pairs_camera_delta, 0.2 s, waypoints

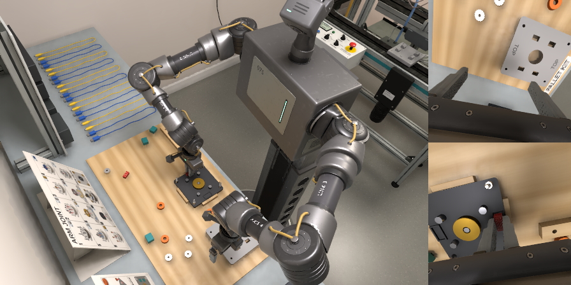R -103 121 1423, -8 62 78, -61 -65 46, 13. L 40 345 1126, -7 61 79, 73 -51 46, 110. Base. Camera 1250, 7 -62 -79

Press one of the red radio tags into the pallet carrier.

R: position x=+0 y=+0 z=+1 rotation rx=+0.4 ry=+0.4 rz=-0.2 grip=-13 | L: position x=+0 y=+0 z=+0 rotation rx=+0.1 ry=-0.2 rz=+0.0 | base forward=+0 left=+0 turn_left=+0.1
